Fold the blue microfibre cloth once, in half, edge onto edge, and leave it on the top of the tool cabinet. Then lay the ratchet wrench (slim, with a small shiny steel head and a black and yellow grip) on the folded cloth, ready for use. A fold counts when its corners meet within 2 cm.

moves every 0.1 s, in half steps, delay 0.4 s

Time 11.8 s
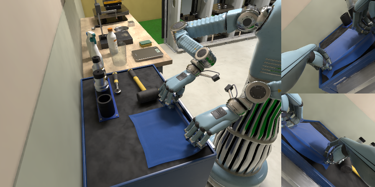C539 R526635395497600498409496459000t515578626i527591627m506594627r489590622l472593606e549590486 L543636348497600499596503527000t515421626i522406627m506406627r489410622l472407606e653574345

Rt501487501i499522501m500516501r500521500l500522499 Lt501514501i502479500m500481500r500479500l500478501
Rt502486501i500523500m500518501l500518499 Lt501517501i501478500m500479500
Rt501488500i499517499m500513500r500512499l501512499 Lt500515500i501483500r500488499l501488498
Rt499491501i499506500r500507499 Lt499512500i500495500m500494500l501494498
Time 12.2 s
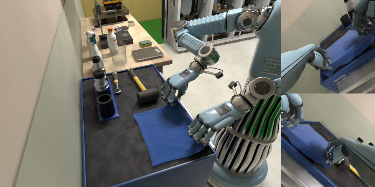C539 R529634396497600498409496459000t515578626i526593627m506596627r489593623l472596607e548589487 L546634349496600499596504527000t515421626i523406627m506405627r489407623l472404607e656573343

Rt499496501m500502500 Lt500503501m500499500
Rt499495499i500499500r500502500 L500498500t500499498r500498500
Rt501502498 Li500501500m500501500
hold
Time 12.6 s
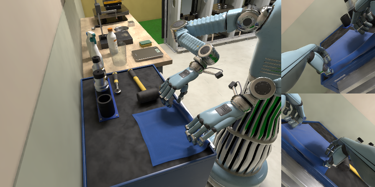C539 R529634396497600499409497459035t517565627i525617627m506615628r489614623l472618607e548589487 L546634349497600499596503527037t516437627i525382627m507383627r489386623l472383607e656573342

hold
Rt500501499
hold
Lt500501500
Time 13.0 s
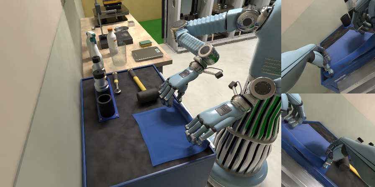C539 R529634396497600499409497459040t516560628i525616627m506616628r489617622l473620607e548589487 L546634349497600499596503527039t516438627i525383627m507383627r489383622l473381606e656573342

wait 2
R490482497 L488480495
R474466492 L473466490
R453476487500504500500 L449476485500504500500
R437496484500508500500 L431496480500506500500
R441512484 L437512478
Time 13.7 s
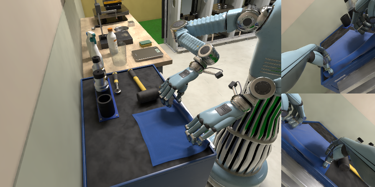C539 R529634396497600499409497459037t516563627i525616627m506616628r489617622l473620607e548589487 L546633349497600499596503527038t516438627i525383627m507384627r489383622l473381606e656573342

R459520487 L453520483498502502500
R482512495 L477512491
hold
R502500500
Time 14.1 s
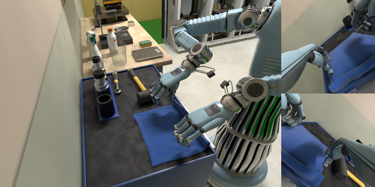C539 R517630393497600499407497463037t516563627i525616627m506616628r489617622l473620607e547586484 L534630345498600500597502525038t516438627i525383627m507384627r489383622l473381606e647570349

hold
L500502500
hold
R502508498 L502508498
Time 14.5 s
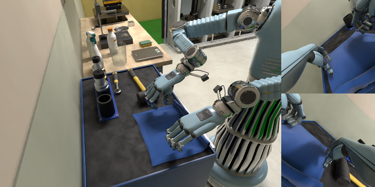C539 R514632392497600499407497463037t516563627i525616627m506616628r489617622l473620607e547588483 L529632343497600499597503524038t516438627i525383627m507384627r489383622l473381606e641574355

R502524498 L502524496
R502534496 L502536496e496516508
R502536498 L502536496
R502528498 L502526496
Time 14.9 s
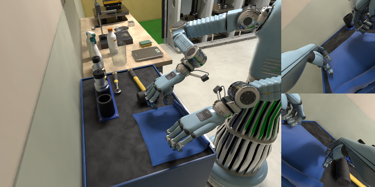C539 R514633392497600499407497463037t516563627i525616627m506616628r489617622l473620607e547588483 L529633343497600499597504524038t516438627i525383627m507384627r489383622l473381606e641574355

L502512498
R502504500t500499500
hold
Rt500498500
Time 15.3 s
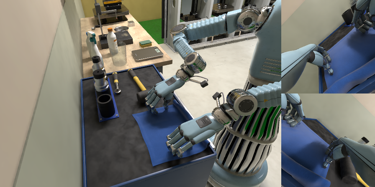C539 R514640391497600499407497463037t516563627i525616627m506616628r489617622l473620607e548593483 L529640342497600499597504524038t516438627i525383627m507384627r489383622l473381606e641577357

Rt500505499i500495500m500495499r500495500l500496500 Lt500495499i500505500m500505500r500505500l500505500
hold
Ri500495500m500495500r500495500l500496500 Li500505500m500505500r500505500l500505500
Rt500504502i500495500m500495501r500495500l500496500 Lt500496502i500505500m500505500r500505500l500505500
Rt500504500i500495500r500495500l500496500 Lt500496500i500505500m500505500r500505500l500505500
Rt500505500i500495500m500495500r500495500l500495500 Lt500494499i500505500m500505500r500505500l500505500
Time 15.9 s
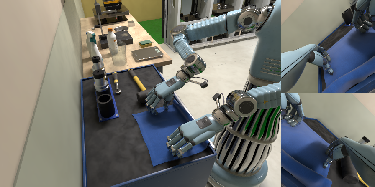C539 R514640391497600499407497463035t516563627i525616627m506615627r489616622l473619607e548594482 L530640342497600499597504524036t516437627i525384627m507385627r489384622l473382606e641578357

Rt500504499i500495500m500495500r500495500l500495500 Li500505500m500505500r500505500l500505500
Ri500495500m500495500r500495500l500495500 Li500505500m500505500r500505500l500505500
Ri500495500m500495500r500495500l500495500 Lt500499500i500505500m500505500r500505500l500505500
Ri500495500m500495500r500495500l500495500 Li500505500m500505500r500505500l500505500
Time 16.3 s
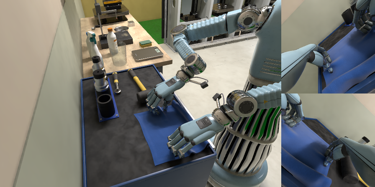C539 R514640391497600499407496463022t516570628i525609627m506609628r489609622l473613606e548594482 L530640342496600499597504524023t516430628i525391627m507391627r489391623l473389606e641578357

Rt500502500i500495500m500495500r500495500l500495500 Li500505500m500505500r500505500l500505500
Rt500506499i500495500m500495500r500495500l500495500 Lt500500499i500505500m500505500r500505500l500505500
Ri500495500m500495500r500495500l500495500 Lt500495500i500505500m500505500r500505500l500505500
Rt500502500i500495500m500495500r500495500l500495500 Li500505500m500505500r500505500l500505500
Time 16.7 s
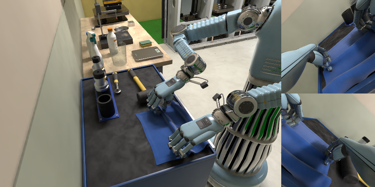C539 R514640391497600499407496463012t516574627i525603627m506603627r489603623l472607606e548594482 L529640342496600499597504524012t516426627i525397627m507397627r489397623l473395606e641578357

Rt500493501i500495500m500495500r500495500l500495500 Lt500495500i500505500m500505500r500505500l500505500
Ri500495500m500495500r500495500l500495500 Lt500505501i500506500m500506500r500505500l500505500
Ri500494500m500500499r500496500l500495500 Li499506500m500501499
Rt501501500i499498499m500499499 Lt501490497i499504499m499503499
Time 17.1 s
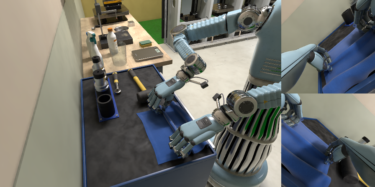C539 R514640391497600499407497463003t516578627i525598627m506598627r489597623l472601606e548594482 L529640342496600499597504524006t516425626i525402627m507403627r489403623l472401606e641578357

Rt501511496i498493497m500496498 Lt502478493i498508497m499505498
Rt502519492i497490495m499492498 Lt503471488i497512494m499508497
Rt502521491i497488495 Lt503472487i496514494m500509496
Lm500509497
